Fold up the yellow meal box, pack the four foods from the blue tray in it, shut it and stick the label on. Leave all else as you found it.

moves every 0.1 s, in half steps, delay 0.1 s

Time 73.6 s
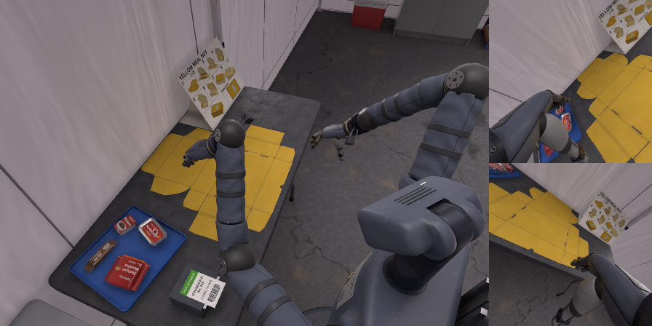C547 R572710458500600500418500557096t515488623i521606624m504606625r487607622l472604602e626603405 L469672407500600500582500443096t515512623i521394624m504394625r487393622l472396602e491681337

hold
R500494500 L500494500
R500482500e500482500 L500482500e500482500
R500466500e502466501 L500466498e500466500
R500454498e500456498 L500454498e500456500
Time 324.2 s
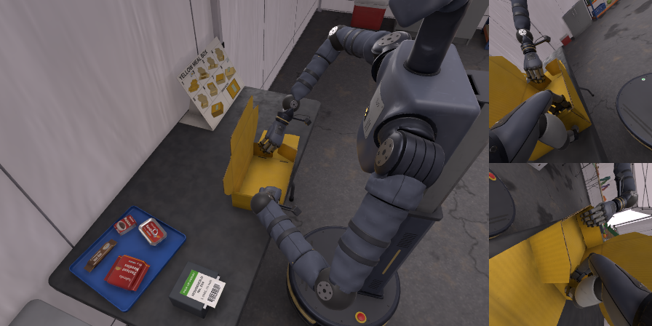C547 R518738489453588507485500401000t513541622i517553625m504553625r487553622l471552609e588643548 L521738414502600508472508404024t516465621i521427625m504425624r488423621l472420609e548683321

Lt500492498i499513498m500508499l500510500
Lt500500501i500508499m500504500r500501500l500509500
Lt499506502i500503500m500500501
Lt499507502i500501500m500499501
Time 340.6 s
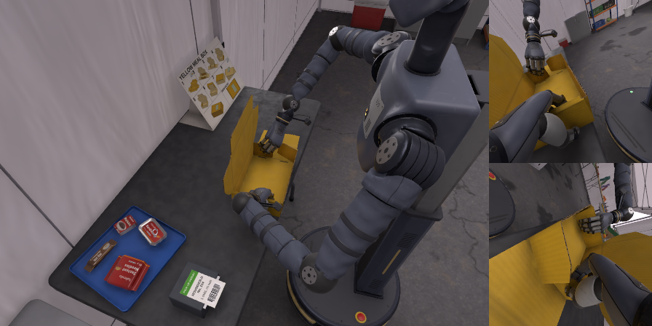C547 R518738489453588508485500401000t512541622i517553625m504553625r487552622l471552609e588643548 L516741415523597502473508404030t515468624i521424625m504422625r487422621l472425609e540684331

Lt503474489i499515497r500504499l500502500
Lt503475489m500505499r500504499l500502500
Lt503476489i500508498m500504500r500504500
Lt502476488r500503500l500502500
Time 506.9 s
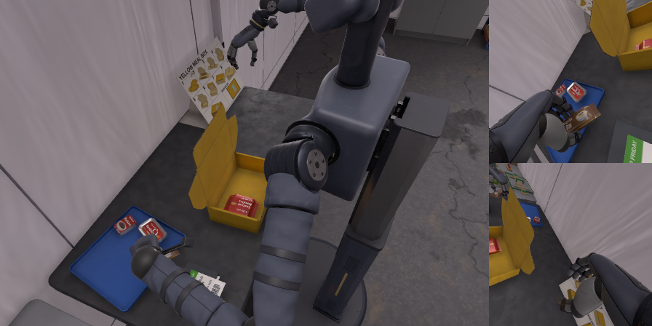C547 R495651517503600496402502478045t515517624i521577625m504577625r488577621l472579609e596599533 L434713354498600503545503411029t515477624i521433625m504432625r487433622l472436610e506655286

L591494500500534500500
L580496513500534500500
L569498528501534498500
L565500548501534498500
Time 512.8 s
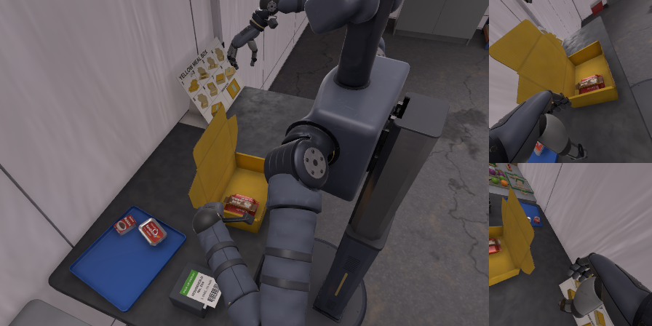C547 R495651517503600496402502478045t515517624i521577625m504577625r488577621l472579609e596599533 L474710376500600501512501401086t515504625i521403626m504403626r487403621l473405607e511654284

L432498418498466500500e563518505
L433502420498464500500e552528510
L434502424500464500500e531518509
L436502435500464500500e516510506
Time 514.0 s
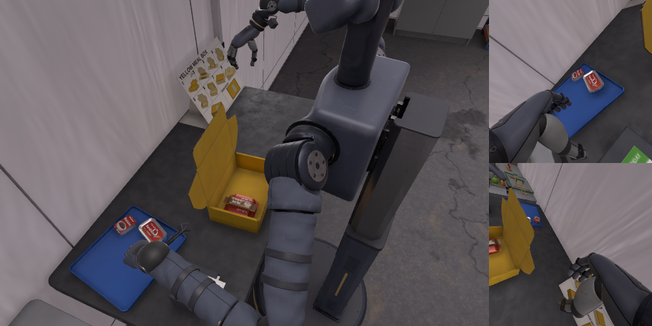C547 R495651517503600496402502478045t515517624i521577625m504577625r488577621l472579609e596599533 L426711349501600500580499441086t515504625i521403626m504403626r487403621l473405607e512662288

L412504526498464500500
L421504530498464500500
L430504534500464502500
L441506537500464502500
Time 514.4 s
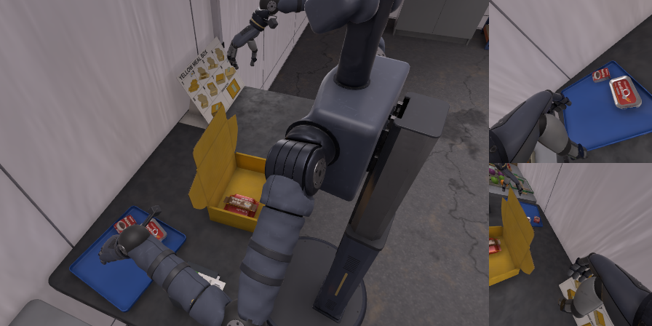C547 R495651517503600496402502478045t515517624i521577625m504577625r488577621l472579609e596599533 L406712356501600500595499469086t515504625i521403626m504403626r487403621l473405607e493670301

L449508542502464501500
L453510545502464501500
L454510547502464501500
L456512548502464501500
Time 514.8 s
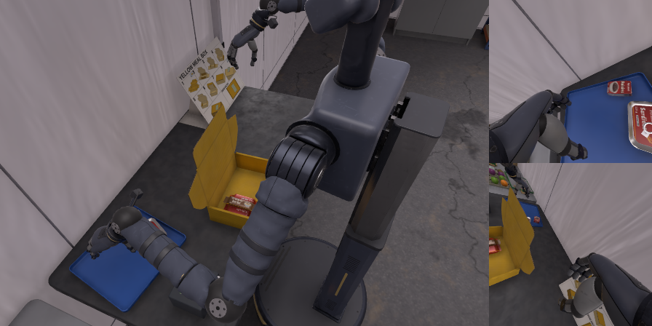C547 R495651517503600496402502478045t515517624i521577625m504577625r488577621l472579609e596599533 L396714364501600502600500493086t515504625i521403626m504403626r487403621l473405607e486677312

L461514549502464501500
L464514552502464501500
L466514554502464501500
L470516555502464501500
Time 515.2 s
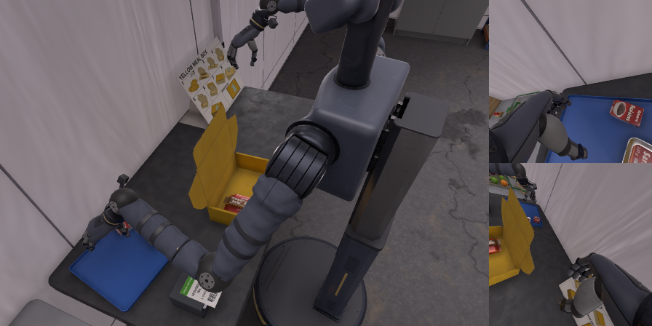C547 R495651517503600496402502478045t515517624i521577625m504577625r488577621l472579609e596599533 L388717376499600504598500520086t515504625i521403626m504403626r487403621l473405607e478682330

L474518554502464501500
L480524559500464502500
L487530563500466502500
L498534566500468502500
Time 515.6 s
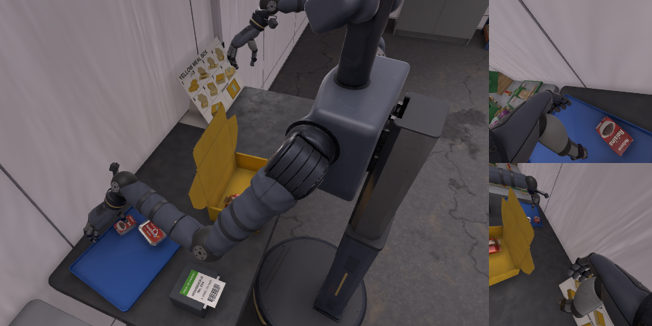C547 R495651517503600496402502478045t515517624i521577625m504577625r488577621l472579609e596599533 L382722388497600505589500546086t515504625i521403626m504403626r487403621l473405607e473684349

L506534566500470502500
L508528556500474500500
L506520540500482500500
L503510520500492502500
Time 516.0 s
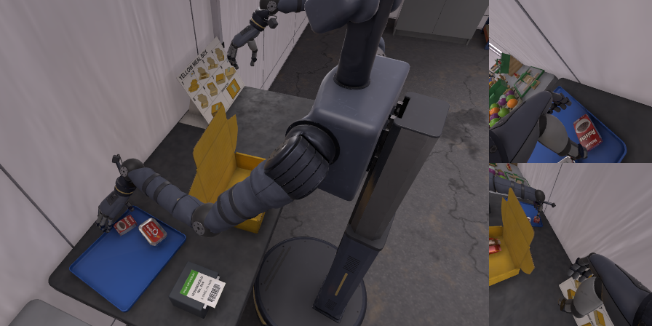C547 R495651517503600496402502478045t515517624i521577625m504577625r488577621l472579609e596599533 L383728401496600505577500564086t515504625i521403626m504403626r487403621l473405607e471682367

hold
L500500500
hold
hold
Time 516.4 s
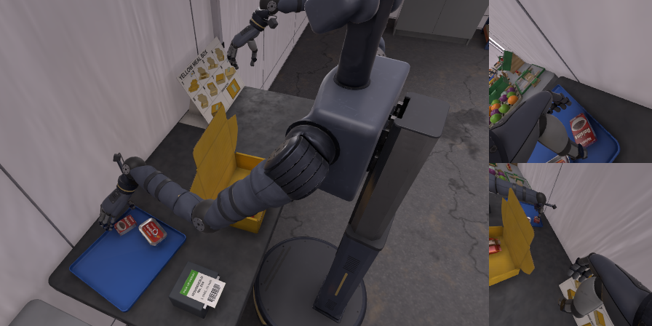C547 R495651517503600496402502478045t515517624i521577625m504577625r488577621l472579609e596599533 L384729403495600505576501566086t515504625i521403626m504403626r487403621l473405607e471682370

Le488490484
Le476482469
Le471478466
Le471478468
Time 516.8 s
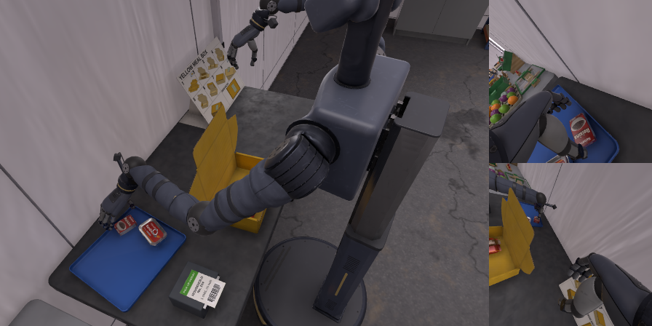C547 R495651517503600496402502478045t515517624i521577625m504577625r488577621l472579609e596599533 L384729403495600505576501565086t515504625i521403626m504403626r487403621l473405607e469680366

Le472476472
L500500500e473474474
Le471470476
Le472468478
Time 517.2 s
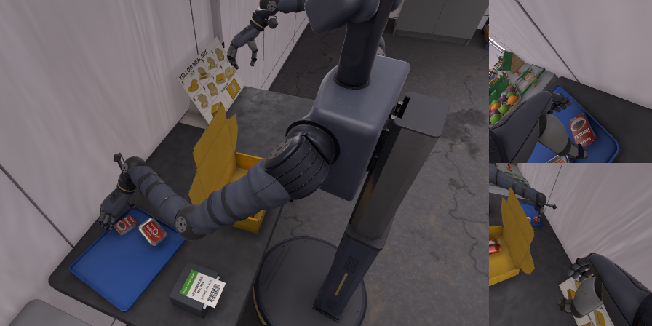C547 R495651517503600496402502478045t515517624i521577625m504577625r488577621l472579609e596599533 L384729403495600505576501565086t515504625i521403626m504403626r487403621l473405607e463674360

Le473468482
Le476468485
Le481474490
hold
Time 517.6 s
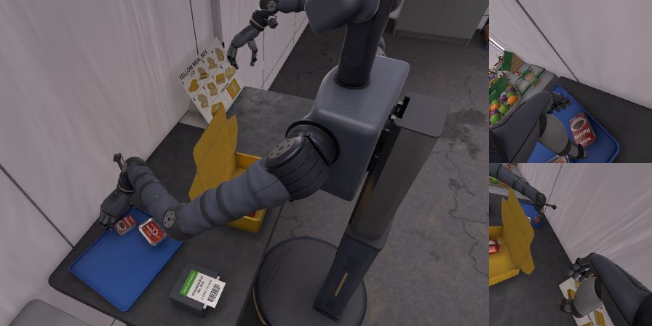C547 R495651517503600496402502478045t515517624i521577625m504577625r488577621l472579609e596599533 L383729403495600505575501566086t515504625i521403626m504403626r487403621l473405607e456666356

hold
L501506498
L501516498
L501524498501498498500
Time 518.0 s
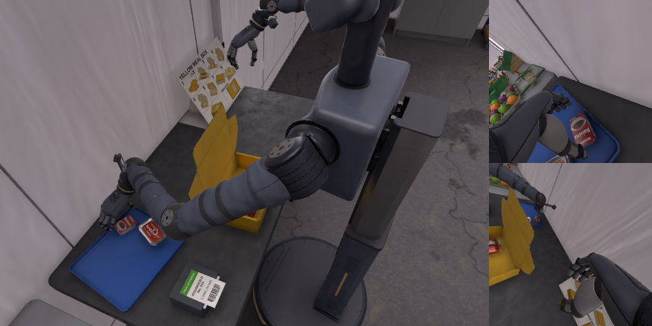C547 R495651517503600496402502478045t515517624i521577625m504577625r488577621l472579609e596599533 L384731403495600505576500565086t515504625i521403626m504403626r487403621l473405607e456666356

L502530500
L501534498
L501536498
L501534498
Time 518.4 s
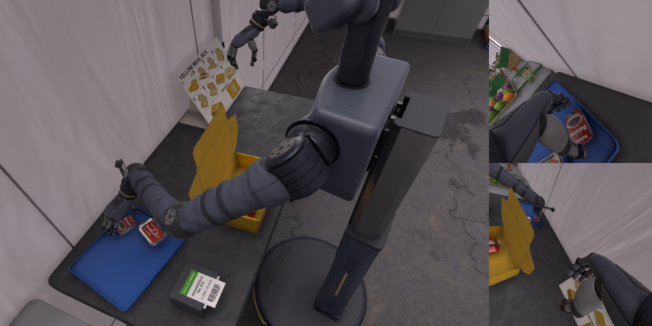C547 R495651517503600496402502478045t515517624i521577625m504577625r488577621l472579609e596599533 L384737402496600505575499566086t515504625i521403626m504403626r487403621l473405607e457668358

L503530497
L503524495
L501516498
L500508500
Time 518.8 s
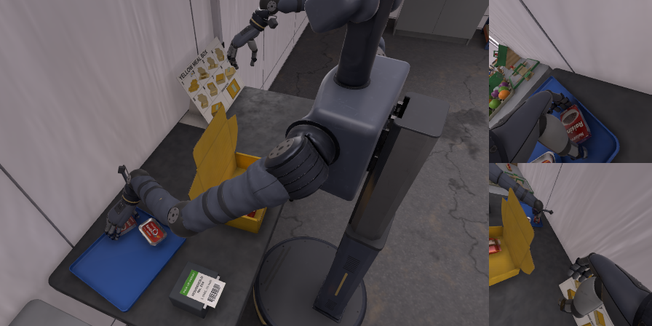C547 R495651517503600496402502478045t515517624i521577625m504577625r488577621l472579609e596599533 L384743402496600505575499566086t515504625i521403626m504403626r487403621l473405607e459670360

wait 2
Lm501500500
hold
Lt500493500i500507500m500508500r500509500l499509502
Lt500489500i500511500m500512500r500512500l499513502
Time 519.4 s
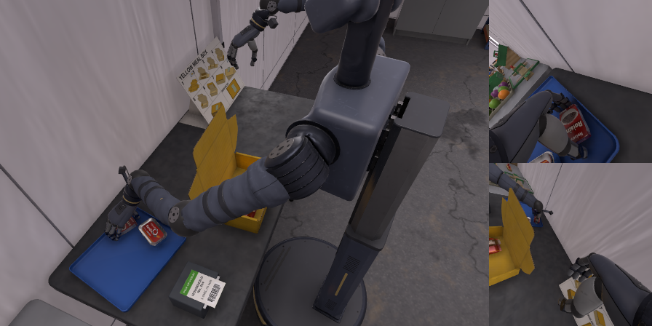C547 R495651517503600496402502478045t515517624i521577625m504577625r488577621l472579609e596599533 L384744402496600505575500566086t515503625i521403626m504403625r487403621l473405607e459670360

Lt500490500i500510500r500512500l500509501
Lt500490500i500510500m500512500l500501499
Lt500502500i500498500m500501500r500501500l500501499
Lt500497500i500499500l500498500
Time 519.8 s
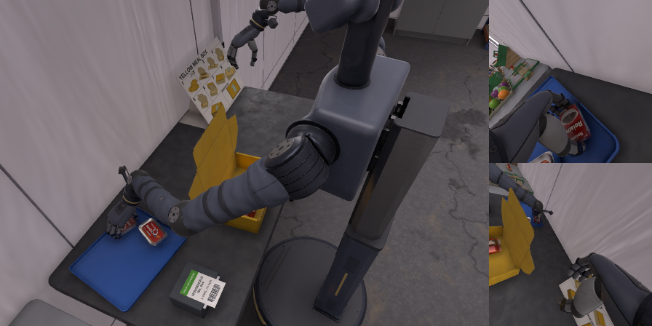C547 R495651517503600496402502478045t515517624i521577625m504577625r488577621l472579609e596599533 L384744402496600505575500566068t516496625i521413626m504414625r487414621l473417609e459670360

Lt500491500i500501500r500501500l500499500
Lt500487500i500505500m500501500
Lm500502500
Li500506500m500504500l500501500
Lr501502500
Lt499489500
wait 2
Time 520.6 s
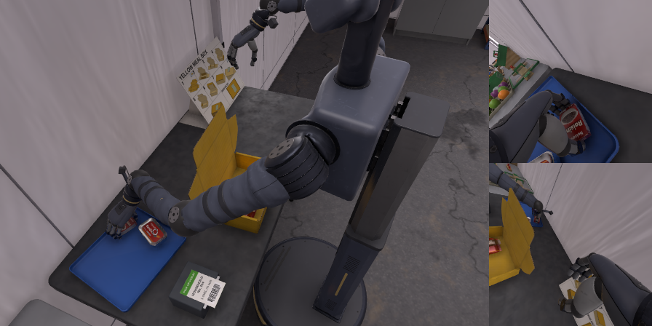C547 R495651517503600496402502478045t515517624i521577625m504577625r488577621l472579609e596599533 L384744402496600505575500566066t516494625i521413626m504413625r488414621l473416609e459670360

L500482500
L500458500
L500434500502502500500
L502422493502506500500e484476454
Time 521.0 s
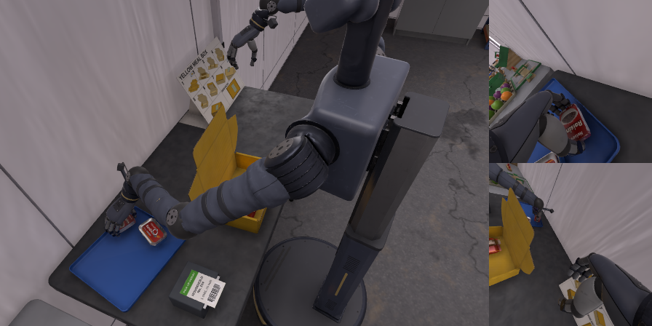C547 R495651517503600496402502478045t515517624i521577625m504577625r488577621l472579609e596599533 L384738402496600505575499566066t515494625i521413626m504413625r488414622l473416609e458669358

L503428464500516500500e488474420
L506442433500528500500e500474391
L512460415500536500500e513472377
L516472416500538500500e522464381
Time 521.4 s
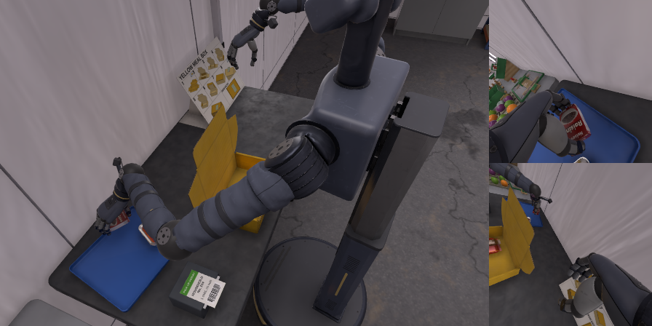C547 R495651517503600496402502478045t515517624i521577625m504577625r488577621l472579609e596599533 L385723392496600506584500554066t515494625i521413626m504413626r488414622l473416609e456664342

L526482432500538500500
L533486449502538500500
L539490457501538498500
L541490457500536500500
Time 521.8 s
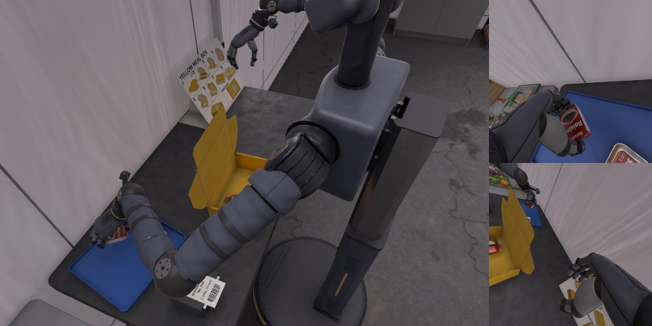C547 R495651517503600496402502478045t515517624i521577625m504577625r488577621l472579609e596599533 L391720378498600507596500527066t515494625i521413626m504413626r488414622l472416609e462656318

L543494456500536500500
L545496456502538500500
L548496459502538500500
L550498461500538500500
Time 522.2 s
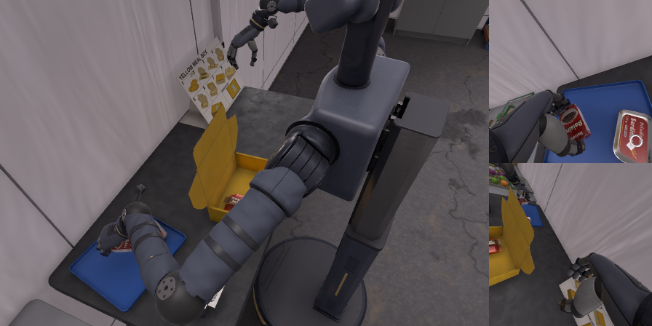C547 R495651517503600496402502478045t515517624i521577625m504577625r488577621l472579609e596599533 L401718369500600508600500499066t515494625i521413626m504413626r488414622l472416609e468646303

L553500464500538498500
L557500465500538498500
L566500469500536500500
L575500471502536500500
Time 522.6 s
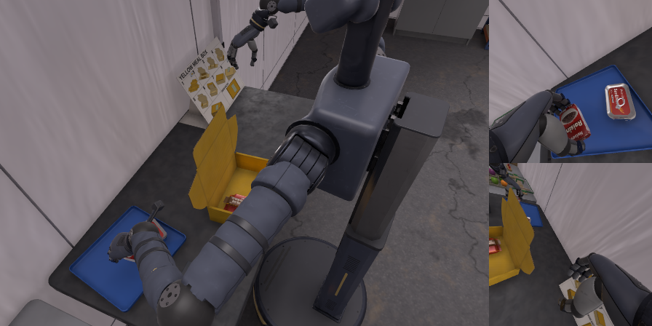C547 R495651517503600496402502478045t515517624i521577625m504577625r488577621l472579609e596599533 L413718361502600507595500470066t515494625i521413626m504413626r488414622l472416609e474632293

L584500475502538500500
L590498480500538500500
L590500488500538498500
L585500495500538498500
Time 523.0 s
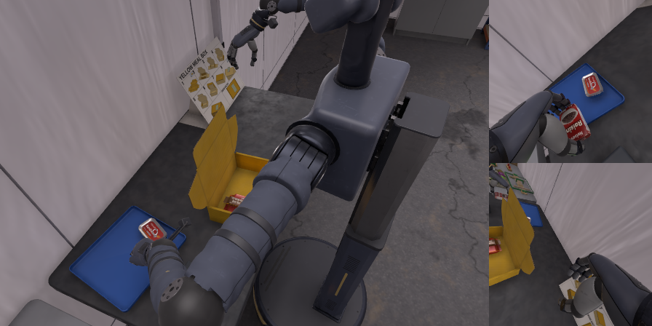C547 R495651517503600496402502478045t515517624i521577625m504577625r488577621l472579609e596599533 L434718355504600506581500441066t515494625i521413626m504413626r488414622l472416609e480615288

L581500502502538500500
L577500512502538500500
L567500522500536500500
L558500535500534500500
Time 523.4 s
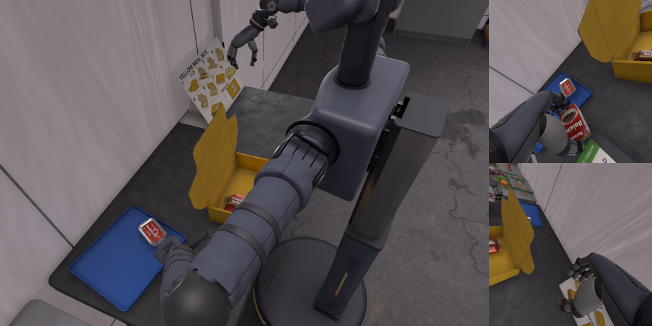C547 R495651517503600496402502478045t515517624i521577625m504577625r488577621l472579609e596599533 L451718358506600505561500421066t515494625i521413626m504413626r488414622l472416609e482610287

L558500558500524498500
L563500577500514498500
L567498586500510500500
L567496588500508500500
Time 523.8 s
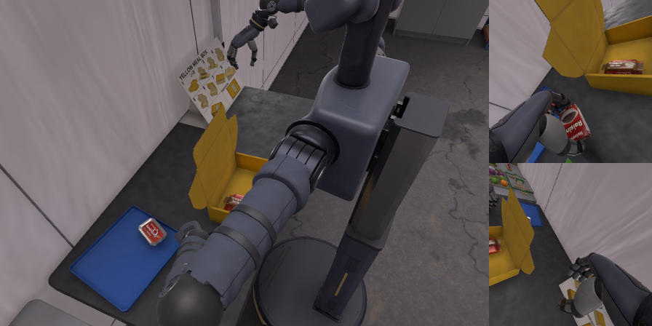C547 R495651517503600496402502478045t515517624i521577625m504577625r488577621l472579609e596599533 L463718370507600504550500413065t515494625i521413626m504413626r488414622l472416609e479615288

L566498591500508500500
L562498592t500489500r499502500
L558498593502492500500e493624539
L553498596502480500500e500642558
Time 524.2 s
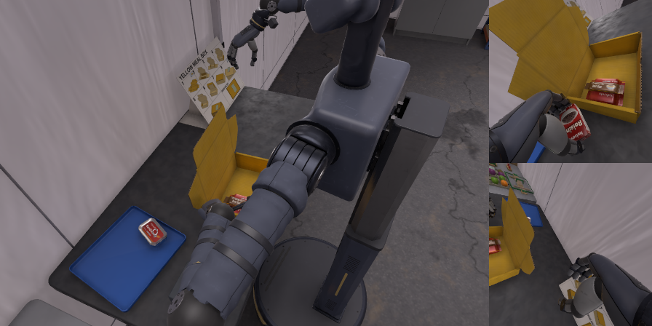C547 R495651517503600496402502478045t515517624i521577625m504577625r488577621l472579609e596599533 L479718393507600504548500413065t515494625i521413626m504413626r487414622l472416609e477643293

L545498598500472500500e512654580
L539500598500468500500e525654601
L537500600500466500500e534644619
L540500601500468500500e542628634
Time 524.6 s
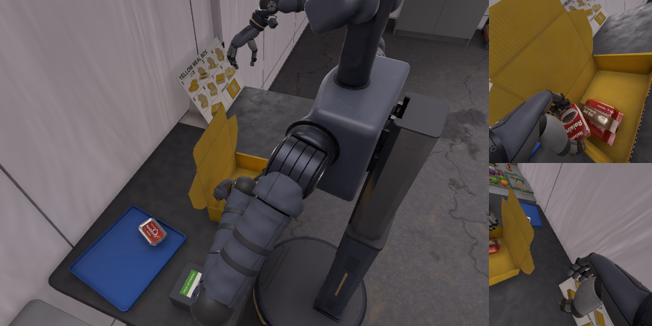C547 R495651517503600496402502478045t515517624i521577625m504577625r488577621l472579609e596599533 L487718411506600506565500424065t515493625i521413626m504413626r487414622l472416609e480668307

L536500604498468500500e548606643
L534500605498468500500e551584648
L531496606500468500500e551560646
L528496604500470500500e549542640
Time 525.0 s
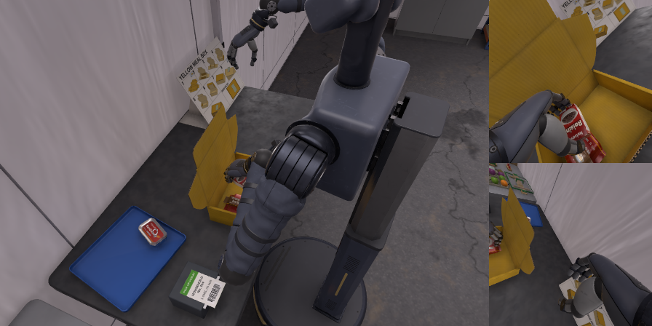C547 R495651517503600496402502478045t515517624i521577625m504577625r488577621l472579609e596599533 L495718434505600506582499442065t515493625i521413626m504413626r487414622l472416609e490692338

L526500597500472500500e548524626
L524508589500474502500e545510606
L519512569500480502500e536502580
L513512550500486500500
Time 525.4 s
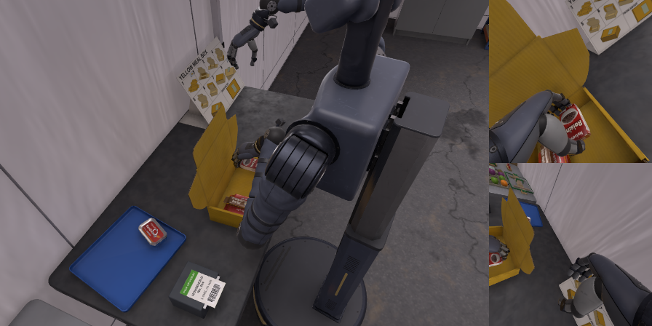C547 R495651517503600496402502478045t515517624i521577625m504577625r488577621l472579609e596599533 L500719455503600507592500460065t515493625i521413626m504413626r487414622l473416609e501698365

L506508525
hold
L500500498
hold
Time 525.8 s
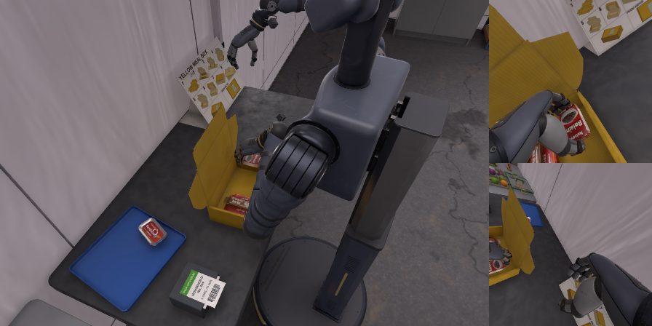C547 R495651517503600496402502478045t515517624i521577625m504577625r488577621l472579609e596599533 L502720460503600507593500464065t515493625i521413626m504413626r487414622l472416609e505698373

L500500500
L500508500500498500500
L500518500
L500526500500496500500
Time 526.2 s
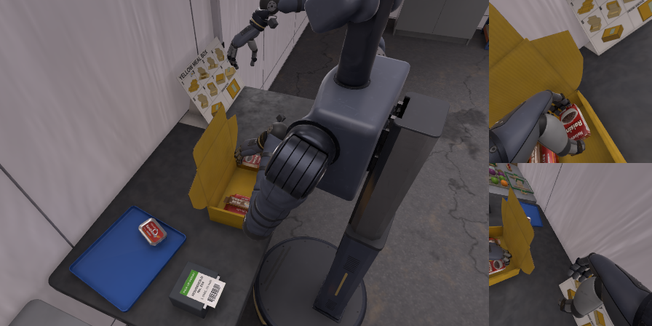C547 R495651517503600496402502478045t515517624i521577625m504577625r488577621l472579609e596599533 L502721460503600507594500465065t515493625i521413626m504413626r487414622l472416609e505698372

L500534498
L500540498500498500500
L500544500502498500500
L500544500502498500500
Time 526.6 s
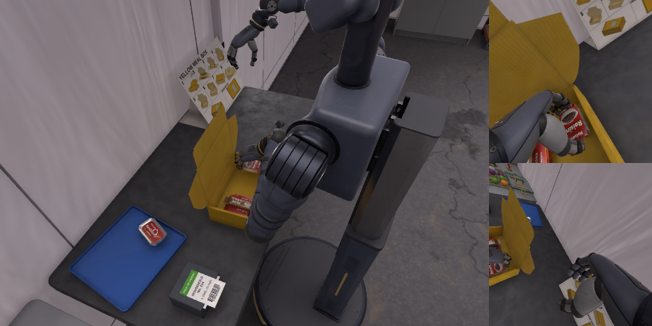C547 R495651517503600496402502478045t515517624i521577625m504577625r488577621l472579609e596599533 L501729460503600507594500467065t515493625i521413626m504413626r487414622l472416609e507699371

L500546498e500502492
L500544498e497500495
L500538500
L500530500
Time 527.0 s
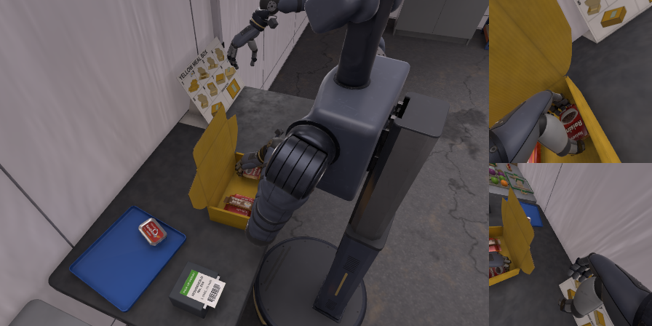C547 R495651517503600496402502478045t515517624i521577625m504577625r488577621l472579609e596599533 L501739460503600507595500468065t515493625i521413626m504413626r487414622l472416609e507699369

L500522500
L500512498
hold
hold
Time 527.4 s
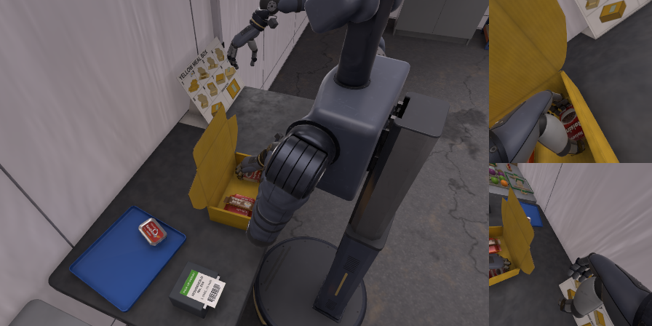C547 R495651517503600496402502478045t515517624i521577625m504577625r488577621l472579609e596599533 L501743460503600507595500468065t515493625i521413626m504413626r487414622l472416609e508699368

L500498500
Lt499492500i499505500m501503500
L500500500t500497500i500502500m500501500r500501500
L500502500t500501500i500499500m500499500r500499500l500499500
Lt500502500i500498500m500498500r500497500l500497500
Lt500503500i500496500m500496500r500496500l501498500
Lt500504500i500495500m500495500r500495500l500496500
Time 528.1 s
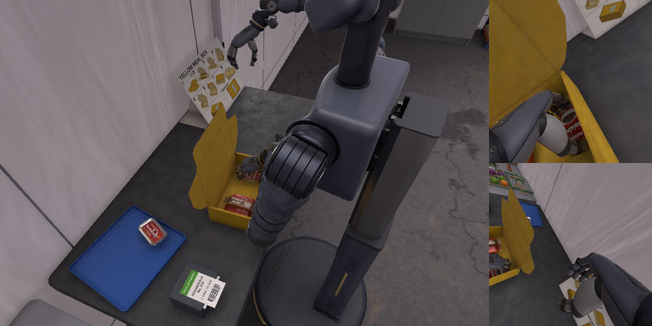C547 R495651517503600496402502478045t515517624i521577625m504577625r488577621l472579609e596599533 L501744460503600508595500468069t515495625i521411626m504412626r487412622l472414609e508699368

Lt500506500i500493500m500492500r500492500l500489497
Lt500505500m500494500r501493500
hold
L500500500
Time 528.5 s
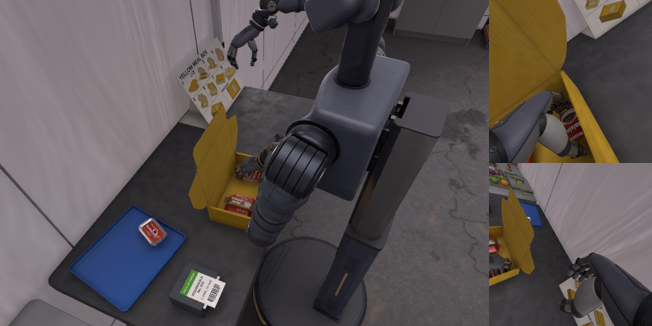C547 R495651517503600496402502478045t515517624i521577625m504577625r488577621l472579609e596599533 L501744460503600508595500468082t515501625i521405626m504404626r487405622l472405607e508699368

Lt500501500e467492510
Le438482517
Le429476522
L500500500e432472525
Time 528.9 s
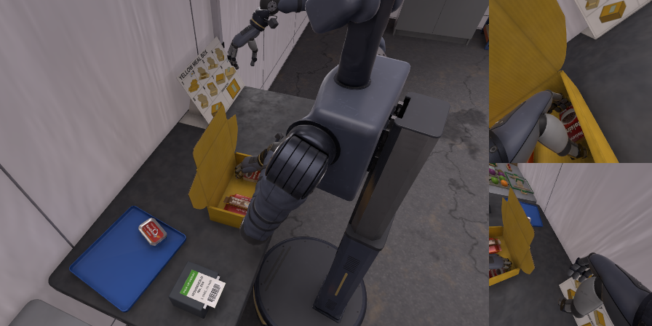C547 R495651517503600496402502478045t515517624i521577625m504577625r488577621l472579609e596599533 L502743460503600508595500468084t515503625i521404626m504404626r488403622l472403606e501697370

Le437468528
Le440466532
L500490500e451470527
L500472498e471480516
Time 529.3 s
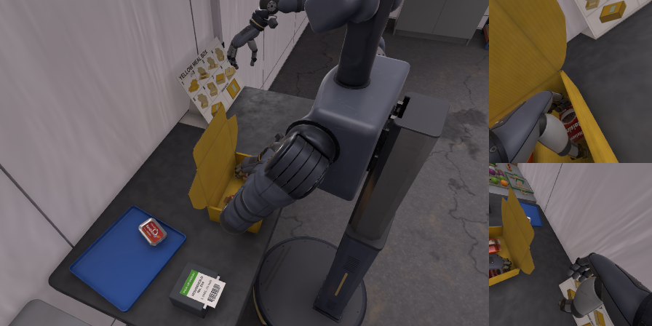C547 R495651517503600496402502478045t515517624i521577625m504577625r488577621l472579609e596599533 L502744460503600508595500468084t515503625i521404626m504404626r488403622l472403606e487691375

L500450498e484486508
L500428498e484488508
L497416488498506500500e476484502
L492414469498512500500e463480483
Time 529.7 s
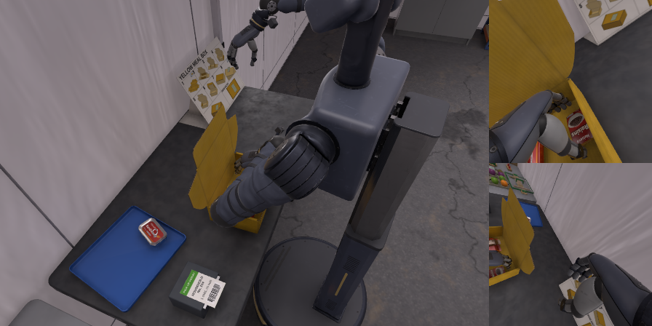C547 R495651517503600496402502478045t515517624i521577625m504577625r488577621l472579609e596599533 L502731459503600508594500467084t515503625i521404626m504404626r488403622l472403606e480686378

L486430446500520500500e451478454
L483458422500526500500e446476423
L481482406500532500500e445470396
L479494400500534500500e450460381
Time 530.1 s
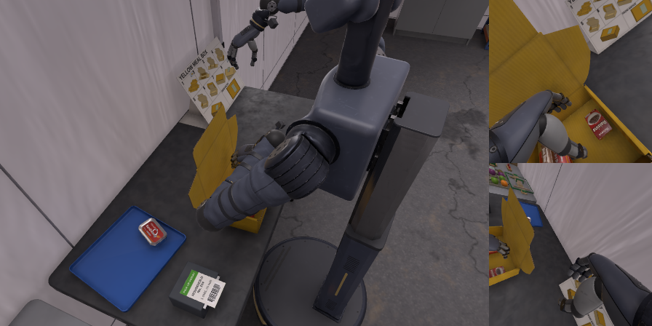C547 R495651517503600496402502478045t515517624i521577625m504577625r488577621l472579609e596599533 L499718448503600507589500455084t515503625i521404626m504404626r488403622l472403606e472682369

L477500401500532500500e458448372
L471500402500530500500e467436366
L468500403500530500500e476422364
L468500403500530498500
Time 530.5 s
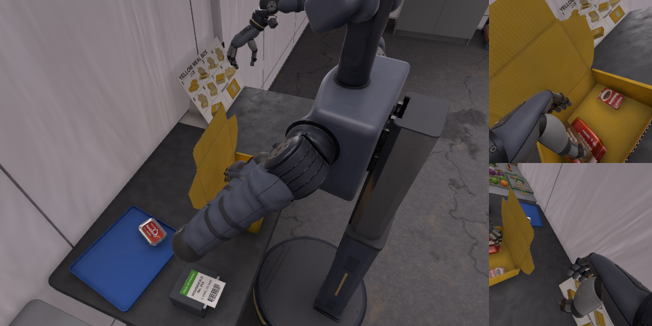C547 R495651517503600496402502478045t515517624i521577625m504577625r488577621l472579609e596599533 L493718427505600506576501434084t515503625i521404626m504404626r488403622l472403606e462671341

L466498403500530498500
L463498402500530500500
L460498405500528500500
L455496410500528500500
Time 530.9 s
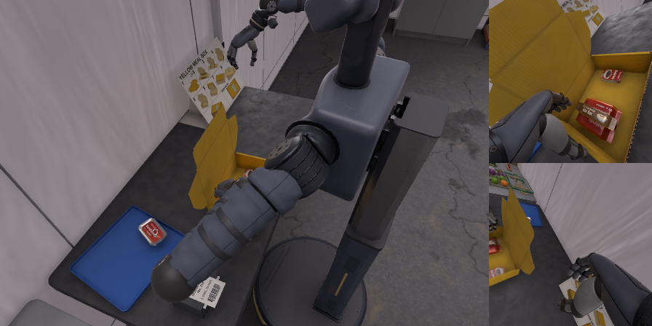C547 R495651517503600496402502478045t515517624i521577625m504577625r488577621l472579609e596599533 L485717405506600505558500419084t515503625i521404626m504404626r488403622l472403606e463650311

L449496412500524500500
L445498411
L442502409501502498500
L443504411
